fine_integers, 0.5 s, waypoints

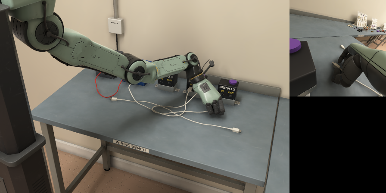R 698 -358 7, 23 -27 -94, -65 -76 6, 12, tips 22 34 129, 23 79 131, 8 52 90, -13 48 79. Base. Camera -501 -726 861, 71 45 -54, 53 -85 0
69756,-35796,654,27500,-10067,4667,1244,2240,3404,12890,2314,7867,13059,801,5247,8967,-1338,4840,7938,0,0,0

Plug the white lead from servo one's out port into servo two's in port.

70007,-35353,589,27934,-12990,6029,1291,2248,3345,12893,2294,7881,13052,810,5244,8975,-1337,4840,7949,-3,0,3
